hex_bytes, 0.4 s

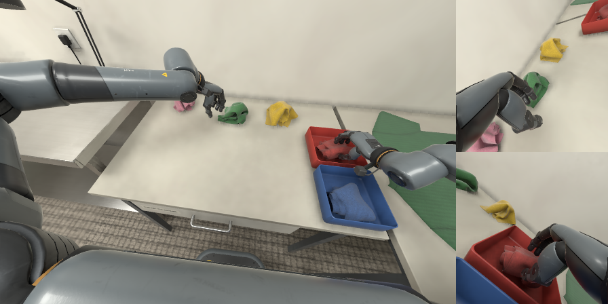R 424 449 367, 1 91 43, 1 -43 90, 39, tips 17 19 124, 26 75 125, 6 75 125, -15 74 121. L -52 379 501, 0 100 0, -62 -1 -79, 34, tips 17 -22 124, 26 -72 125, 6 -72 125, -15 -73 121. Base. Head 6 52. Camera 1313, 0 79 62, 100 0 0

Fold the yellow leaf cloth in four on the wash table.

80F8F266A8D08057F492380080080080080080080080D8047FC80C801800800800800800800A49800800800800800800800800800800800800800800800800800
